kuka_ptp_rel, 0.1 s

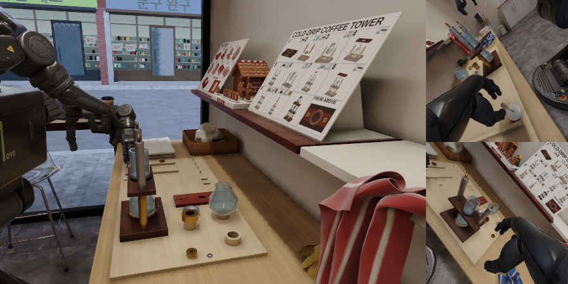R joints 143 56 -104 130 103 -65 42, 360 -130 1093, 0 0 -100, 82 57 0, 73, tips 15 3 124, 24 91 125, 6 91 125, -10 41 65, -22 39 59. L joints 120 114 -119 115 121 -72 -73, 266 401 863, 4 -13 -99, -34 93 -14, 30, tips 15 -24 124, 24 -70 125, 6 -69 125, -10 -40 66, -21 -39 60. Torso joints 236. Base. Camera 642 -770 1281, 0 96 -27, 100 1 2

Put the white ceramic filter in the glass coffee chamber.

R: GRIP(72.8)
L: PTP_REL {A1 -0.22, A2 -0.12, A3 -1.09, A4 -0.28, A5 -0.12, A6 0.94, A7 -0.87}
L: GRIP(30.6)
